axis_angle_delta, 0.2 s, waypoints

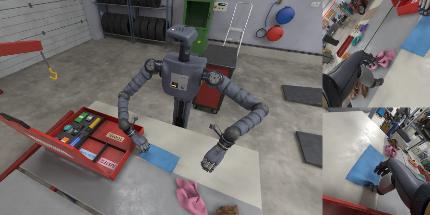R 500 -110 59, 4 14 -99, 8 99 14, 40, tips 15 19 124, 21 75 126, 4 75 126, -13 75 122, -28 77 110. L 519 315 183, 1 0 -100, -87 50 -1, 50, tips 15 -15 125, 21 -79 126, 4 -79 126, -13 -80 122, -28 -82 110. Base. Camera 1011 229 982, -69 -28 -67, -38 92 1

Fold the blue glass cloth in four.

right position: 0.1 2.6 0.2; rotation: -0.88 0.47 0.02 1.3; gripper: 4.6; thumb: 0.0 -0.3 0.0; index: 0.0 0.2 0.0; middle: 0.0 0.2 0.0; ring: 0.0 0.2 0.0; little: 0.0 0.2 0.0
left position: 0.0 0.0 0.0; gripper: 5.0; thumb: 0.0 0.0 0.0; index: 0.0 0.0 0.0; middle: 0.0 0.1 0.0; ring: 0.0 0.0 0.0; little: 0.0 0.0 0.0
base: 0.0 0.0 0.0
